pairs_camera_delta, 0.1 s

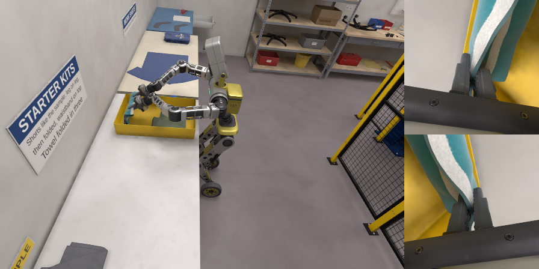R -530 -301 1765, -89 32 31, -45 -64 -62, 8. L -529 -194 1654, -89 33 31, 45 65 62, 7. Base. Camera 2010, 11 -72 -68

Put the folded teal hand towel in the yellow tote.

R: position x=-1 y=+13 z=+13 rotation rx=+0.1 ry=-0.2 rz=+0.1 grip=-3 | L: position x=-2 y=+13 z=+12 rotation rx=+0.1 ry=-0.2 rz=+0.2 grip=-3 | base forward=+0 left=+0 turn_left=+0.0
